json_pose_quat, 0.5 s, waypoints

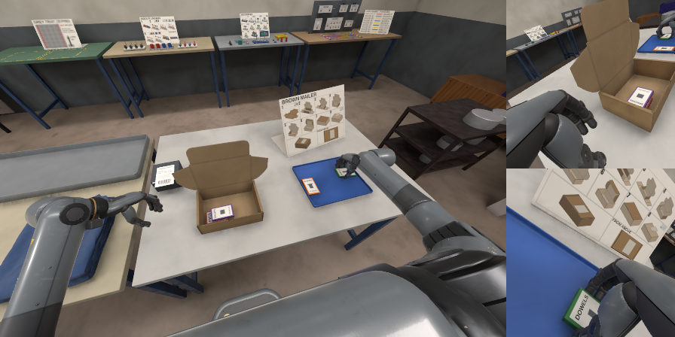R 543 -585 820, 1 -1 -100, 99 -12 1, 50, tips 17 9 123, 26 76 125, 6 76 125, -15 76 121. L 452 245 935, -17 -29 -94, -87 50 0, 36, tips 17 -20 123, 26 -73 125, 6 -73 124, -15 -73 121. Base. Head -14 49. Camera 124 -18 1460, 64 -16 -75, -25 -97 0
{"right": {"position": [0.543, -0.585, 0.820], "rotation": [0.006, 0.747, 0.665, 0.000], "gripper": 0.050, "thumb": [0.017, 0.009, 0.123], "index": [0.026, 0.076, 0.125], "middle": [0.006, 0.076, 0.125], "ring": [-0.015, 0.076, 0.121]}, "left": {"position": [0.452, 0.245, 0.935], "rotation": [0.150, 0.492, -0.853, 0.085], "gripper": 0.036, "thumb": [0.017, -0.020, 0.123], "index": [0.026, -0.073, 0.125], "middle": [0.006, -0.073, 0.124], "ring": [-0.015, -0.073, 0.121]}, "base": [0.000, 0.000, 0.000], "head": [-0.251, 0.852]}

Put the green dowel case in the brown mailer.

{"right": {"position": [0.526, -0.527, 0.879], "rotation": [0.005, 0.747, 0.665, -0.001], "gripper": 0.035, "thumb": [0.017, 0.026, 0.122], "index": [0.025, 0.065, 0.123], "middle": [0.006, 0.071, 0.124], "ring": [-0.015, 0.073, 0.121]}, "left": {"position": [0.453, 0.244, 0.935], "rotation": [0.150, 0.492, -0.853, 0.084], "gripper": 0.037, "index": [0.026, -0.072, 0.125]}, "base": [0.001, 0.000, 0.001], "head": [-0.252, 0.852]}
